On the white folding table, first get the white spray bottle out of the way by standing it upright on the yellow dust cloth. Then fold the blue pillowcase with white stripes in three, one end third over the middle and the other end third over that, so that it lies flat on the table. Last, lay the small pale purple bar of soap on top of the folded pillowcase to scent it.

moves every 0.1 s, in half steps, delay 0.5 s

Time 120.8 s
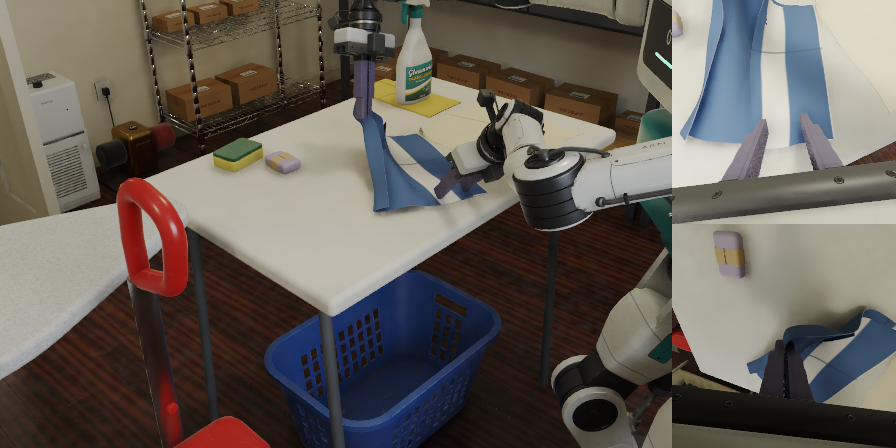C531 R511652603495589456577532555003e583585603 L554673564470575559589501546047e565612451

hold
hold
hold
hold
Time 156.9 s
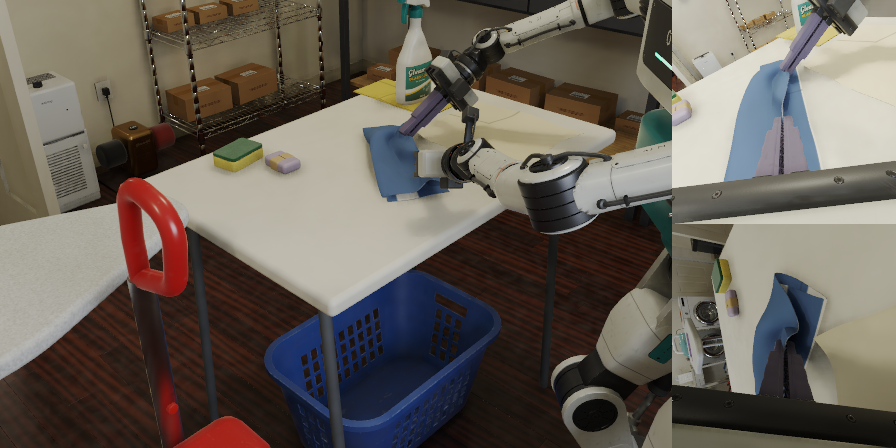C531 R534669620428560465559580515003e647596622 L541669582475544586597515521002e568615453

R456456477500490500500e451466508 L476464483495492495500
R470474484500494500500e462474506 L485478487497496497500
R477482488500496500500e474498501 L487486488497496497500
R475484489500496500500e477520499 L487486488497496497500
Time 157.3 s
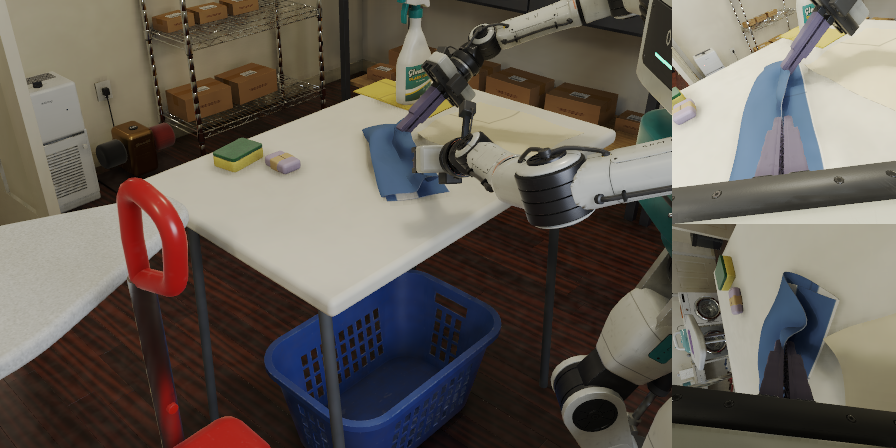C531 R532665619430560461558580516003e646596622 L539665581473546585596513523002e566612452

R474484485498494500500e479532496 L485486489497496497500
R465484479498492500500e469554490 L478486484497496497500
R448480468498490500500e449574480 L466480476497494495500
R438486460500490500500 L458482468496492493500
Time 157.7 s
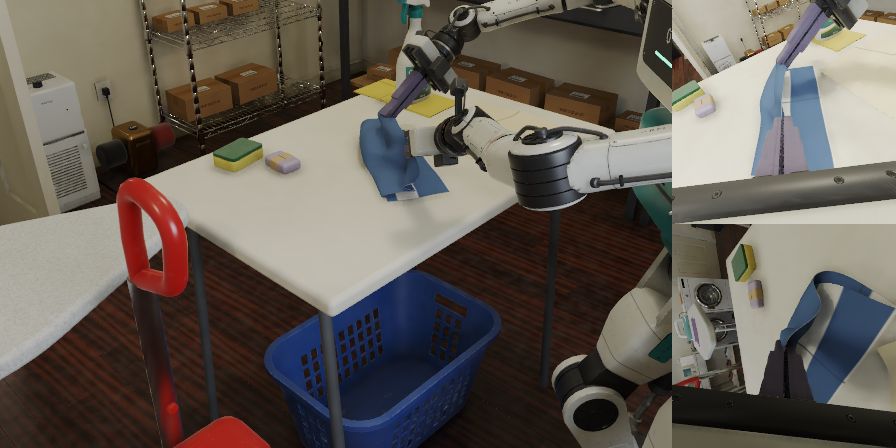C531 R523655614433560455558579520003e636591624 L534657577470550581595510529002e562604450

R436492456500492500500 L453490463496492491500
R436498456500494500500 L453494461498490492500
R435504454500494500500 L451498461499488494500
R435510454500494502500 L453506461499488494500
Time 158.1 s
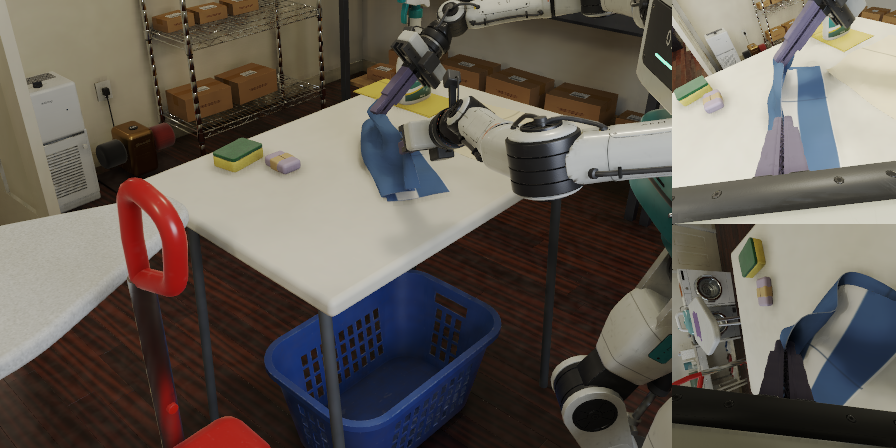C531 R516652610436559451557579522003e629602621 L530654574468553579594508533002e560598448

R437516454500494502500 L451512461499486496500
R439522456502494500500 L453518461497486497500
R438524456502494500500 L454522459498486498500
R452520465500496502500 L462518467498488498500
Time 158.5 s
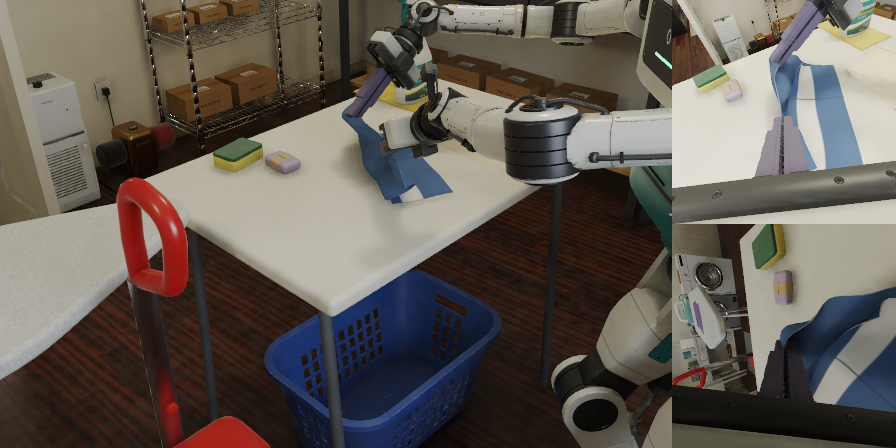C531 R504651602440560447556579525003e617609617 L521651567467556576592503538002e558594445

R476510485 L483510485
hold
hold
hold
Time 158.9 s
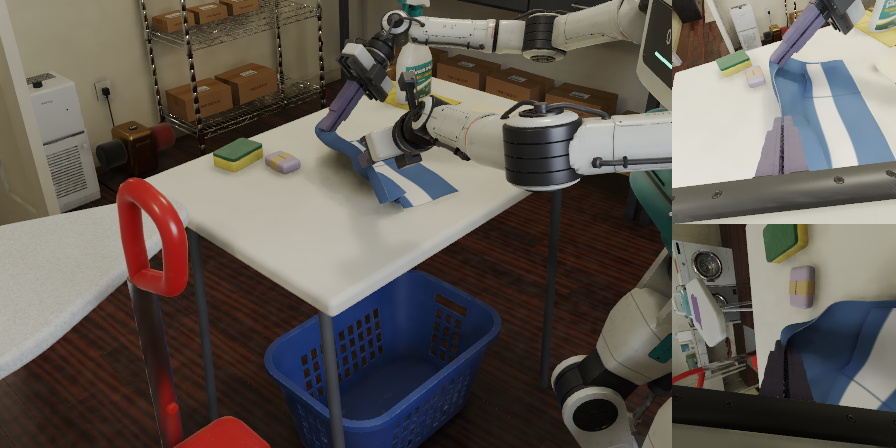C531 R490654591443560444554579528003e601614608 L511654559462558572588501547002e557594441

R500500500
hold
hold
hold
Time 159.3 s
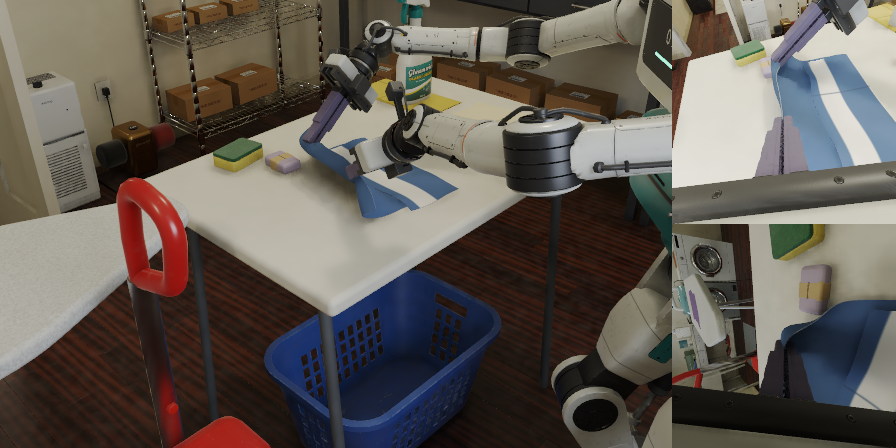C531 R484657587443559443553579530003e594614603 L506656554458559569586500551002e557595440

hold
hold
hold
hold
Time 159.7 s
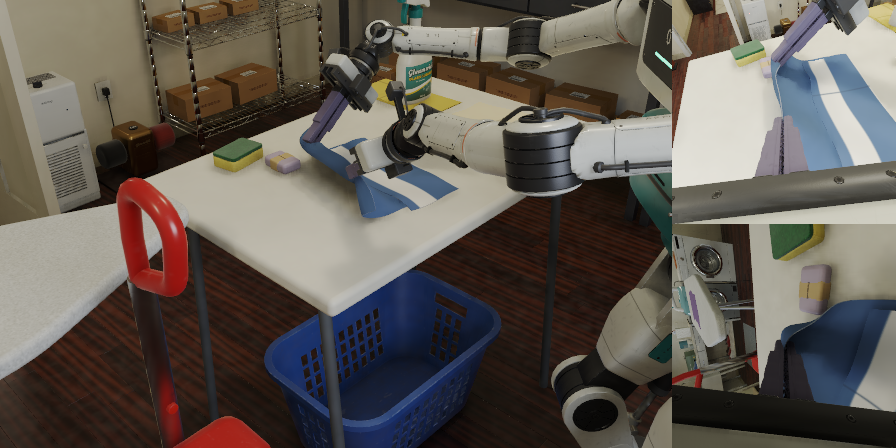C531 R484657587443559443553579529003e594614603 L506656554458559569586500551002e557595440

R502506510500498498500 L504494509500504502500
R506512517 L509490523502508502500
R508514521500498500500 L514490528502510502500
R513512524500498500500 L520492528502510502500
R520508526498498498500 L527492531502510502500
R527508531 L532490534504512501500
R534504534500498500500 L537494531503512503500
R540500534500498500500 L541498530503510503500
